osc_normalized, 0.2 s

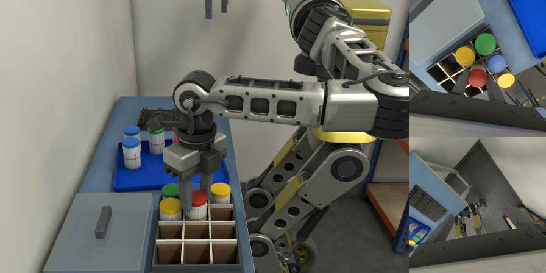R 331 -304 267, 0 0 -100, -34 -94 0, 110. L 279 495 89, 0 0 -100, -59 -81 0, 39. Base. Camera 191 1054 533, 11 -87 -48, -99 -13 1

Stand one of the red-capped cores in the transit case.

[0.000, 0.000, 0.000, 0.000, 0.000, 0.000, -1.00, -0.007, -0.003, -0.057, 0.000, 0.000, 0.000, 0.37, 0.000, 0.000, 0.000]
